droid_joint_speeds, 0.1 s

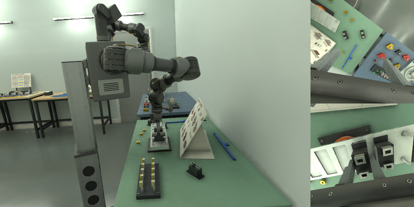R joints 82 -1 -119 119 -68 -20 -132, 316 -47 127, 0 0 -100, -34 -94 0, 35. L joints -13 141 21 120 -60 42 147, 402 399 522, 0 0 -100, 0 100 0, 110. Torso joints 880. Base. Camera -49 -1048 552, 33 92 -23, 94 -35 -6

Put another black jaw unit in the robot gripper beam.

[-0.04, 0.00, -0.02, -0.05, 0.02, -0.03, -0.05, 1.00, 0.00, 0.00, 0.00, 0.00, 0.00, 0.00, 0.01, 0.00, 0.000, 0.000, 0.000, 0.00]
